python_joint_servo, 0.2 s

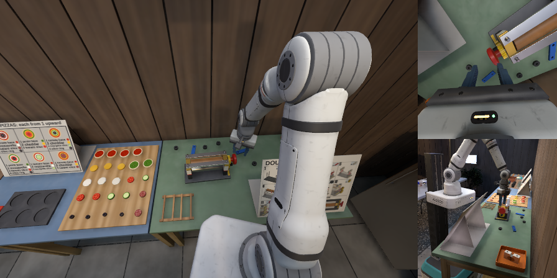R joints -14 27 122 1 31 23, 482 109 172, -1 0 -100, 17 99 0, 44. Torso joints 602. Base. Camera -1 166 810, 64 13 -76, 20 -98 0
arm.servo_j([-0.249, 0.466, 2.133, 0.010, 0.546, 0.410])
arm.gripper.move(0.044)
torso.move(0.602)
base.move(0.000, 0.000, 0.000)

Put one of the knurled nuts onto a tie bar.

arm.servo_j([-0.111, 0.532, 2.075, 0.004, 0.541, -0.150])
